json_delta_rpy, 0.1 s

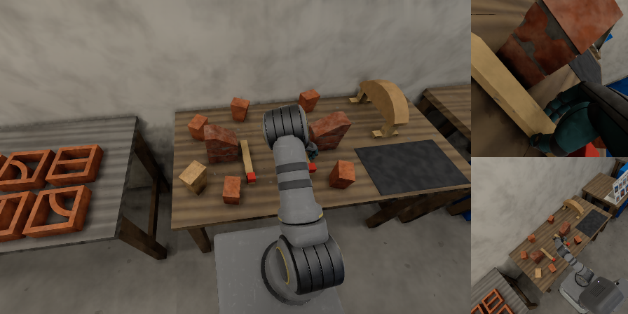R 480 -223 33, -7 1 -100, 1 -100 -1, 26, tips 13 19 104, 17 58 105, 4 58 106. Base. Head -8 55. Camera 11 149 772, 57 -8 -82, -14 -99 0

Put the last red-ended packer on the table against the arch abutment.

{"arm": {"position": {"x": -0.1, "y": -0.5, "z": -4.0}, "grip": 0.13}}
